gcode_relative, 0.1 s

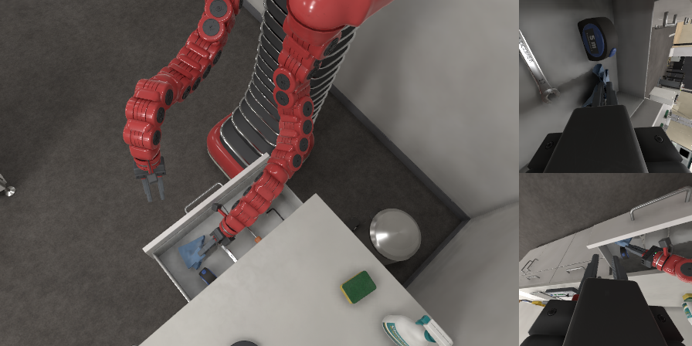R 680 180 296, 25 34 -91, -88 48 -6, 25. L 664 363 69, 72 -5 -69, 69 -4 73, 3. Camera 739 561 1395, -29 -21 -93, -75 66 9

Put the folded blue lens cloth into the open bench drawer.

T2 G91 G1 X0.0 Y0.0 Z0.0 A0.0 B0.0 C0.0 S4.9
